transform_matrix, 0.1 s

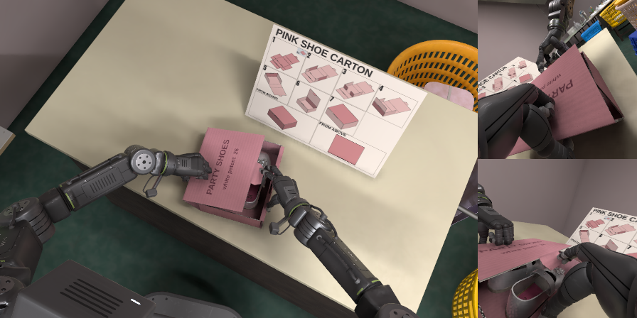R 496 -166 97, 13 51 -85, 91 27 31, 81, tips 8 -14 100, 20 89 104, 6 90 105, -8 34 56, -18 33 50. L 502 5 54, 9 -32 -94, -27 90 -33, 17, tips 14 -6 95, 17 -35 53, 5 -36 61, -8 -34 56, -18 -33 50. Base. Camera 120 -180 1281, 35 8 -93, 22 -97 0
right matrix: -0.388 0.912 0.135 0.496 0.813 0.270 0.515 -0.166 0.433 0.310 -0.847 0.097; gripper: 0.081; thumb: 0.008 -0.014 0.100; index: 0.020 0.089 0.104; middle: 0.006 0.090 0.105; ring: -0.008 0.034 0.056; little: -0.018 0.033 0.050
left matrix: -0.959 -0.270 0.091 0.502 -0.285 0.904 -0.319 0.005 0.004 -0.332 -0.943 0.054; gripper: 0.017; thumb: 0.014 -0.006 0.095; index: 0.017 -0.035 0.053; middle: 0.005 -0.036 0.061; ring: -0.008 -0.034 0.056; little: -0.018 -0.033 0.050
base: 0.000 0.000 0.000

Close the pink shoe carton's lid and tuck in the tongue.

right matrix: -0.392 0.920 -0.001 0.496 0.797 0.341 0.499 -0.164 0.460 0.195 -0.866 0.091; gripper: 0.080; thumb: 0.009 -0.014 0.100; index: 0.020 0.089 0.105; middle: 0.005 0.090 0.106; ring: -0.009 0.034 0.055; little: -0.018 0.033 0.049
left matrix: -0.959 -0.270 0.090 0.503 -0.284 0.904 -0.319 0.005 0.005 -0.332 -0.943 0.054; gripper: 0.016; thumb: 0.013 -0.007 0.094; index: 0.017 -0.035 0.054; middle: 0.005 -0.037 0.063; little: -0.018 -0.033 0.051
